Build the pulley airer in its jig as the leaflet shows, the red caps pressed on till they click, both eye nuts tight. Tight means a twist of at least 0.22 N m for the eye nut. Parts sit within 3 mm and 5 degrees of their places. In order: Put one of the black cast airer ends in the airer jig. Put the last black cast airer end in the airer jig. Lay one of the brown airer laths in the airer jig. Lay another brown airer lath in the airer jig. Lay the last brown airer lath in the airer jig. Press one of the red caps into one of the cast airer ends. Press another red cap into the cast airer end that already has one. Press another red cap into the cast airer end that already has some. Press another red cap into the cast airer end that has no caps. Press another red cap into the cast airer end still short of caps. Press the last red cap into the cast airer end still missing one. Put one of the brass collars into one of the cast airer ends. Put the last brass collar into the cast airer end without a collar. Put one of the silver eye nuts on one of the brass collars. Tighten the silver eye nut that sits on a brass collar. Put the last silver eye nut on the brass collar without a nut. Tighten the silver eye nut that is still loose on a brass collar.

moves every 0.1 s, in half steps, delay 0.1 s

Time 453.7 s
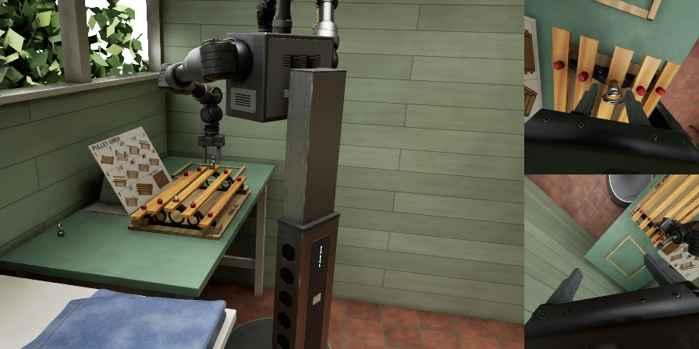C517 R505524747500600500431500428110e568442734 L450631704500600500600500494048e419537658

L500500500500386500500
L500500500500386500500e500502500
L500500500500386500500e500498500
L500500500500388500500e500496500
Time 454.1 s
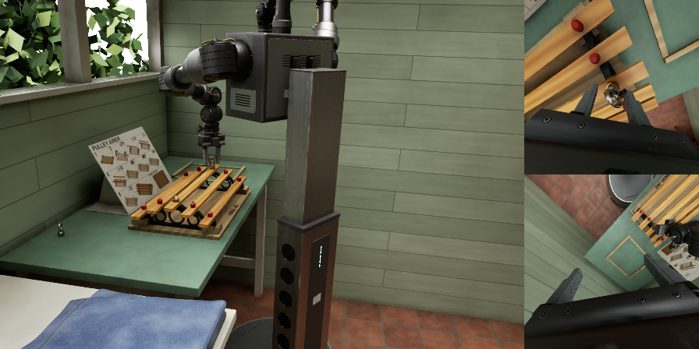C517 R505524747500600500431500428110e568442734 L450632703500600500577500564048e419540657

L500500500500416500500
L500500500500456500500
hold
L500500498500500500460
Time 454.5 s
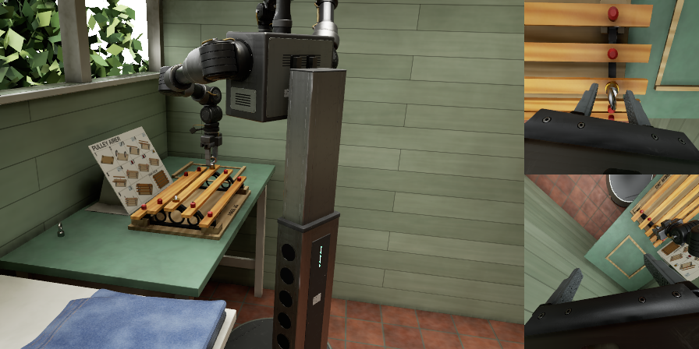C517 R505524747500600500431500428110e568442734 L450632703500600500539500592048e419540657

L500500498500502500460
L500500500500500500460
L500500500
L500500500500500500467
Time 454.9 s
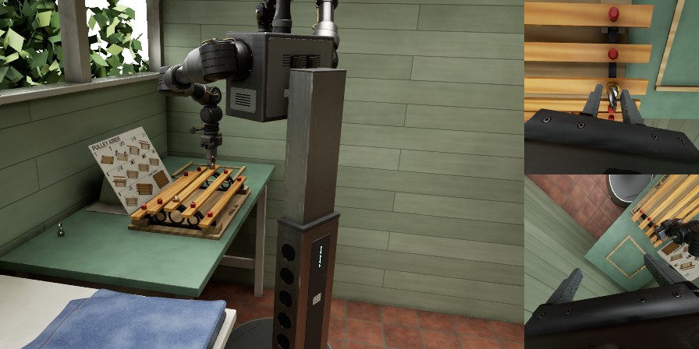C517 R505524747500600500431500428110e568442734 L450632703500600500539500592026e419540657

hold
hold
hold
hold
L499506496498514500500
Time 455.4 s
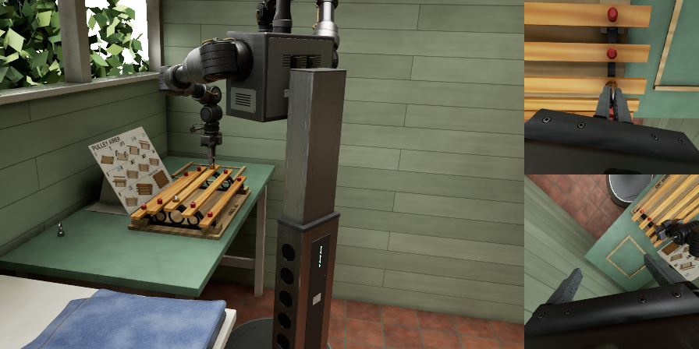C517 R505524747500600500431500428110e568442734 L450631704500600501539499592008e419539657

L499506496498532500500
L499506496500548500500
L499506496500554500500
L499506496498554500500
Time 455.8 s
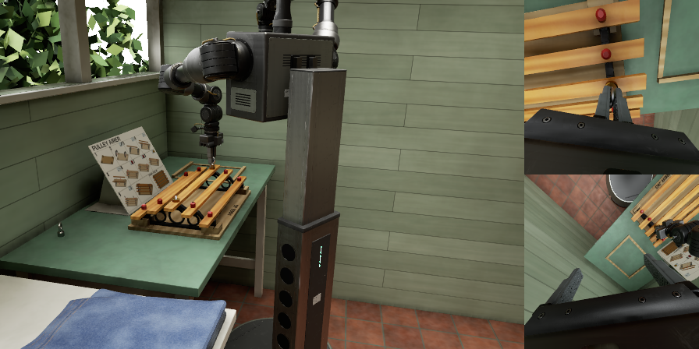C517 R505524747500600500431500428110e568442734 L450631704500600501557499582008e419538658

L497506495498554501500
L497506495500554502500
L497506495500556502500
L496506493500556500500
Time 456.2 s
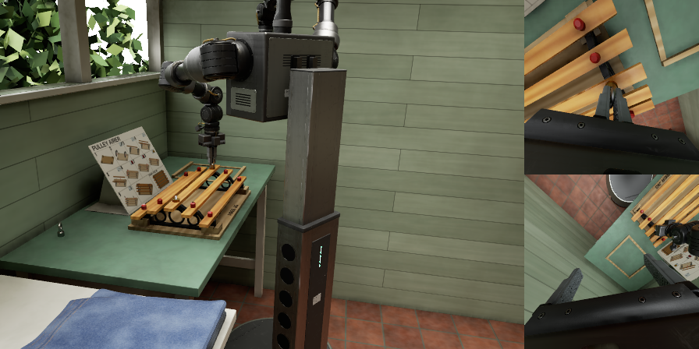C517 R505525747500600500431500428110e568442734 L450631704500600500582500558008e419536659

L496506493500554500500
L496506493500546500500
L496506493500534502500
L496506493500524502500
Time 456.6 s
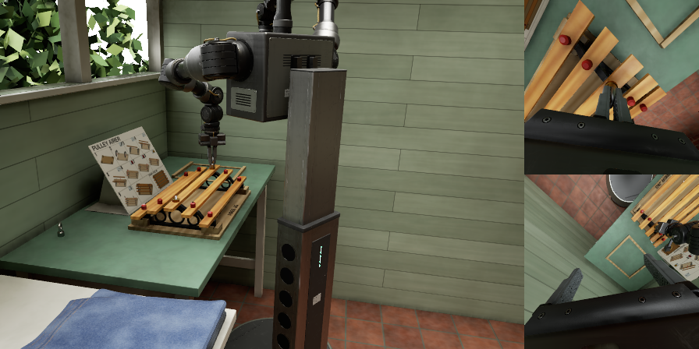C517 R505525747500600500431500428110e568442734 L451631704500600500595500530008e420533659

L494506492500520500500
L494506492500520500500
L494506492500520500500
L499500498500494500500
